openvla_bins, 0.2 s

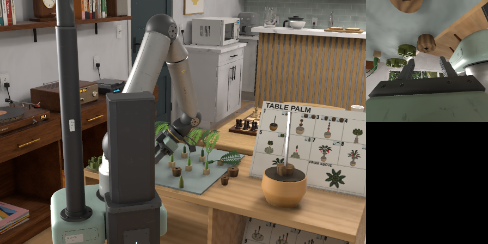R -125 144 1668, -69 72 5, 22 28 -93, 62. Base. Camera 686, 2 -96 -28

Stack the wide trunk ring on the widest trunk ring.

128 139 131 128 128 127 144 128 128 128
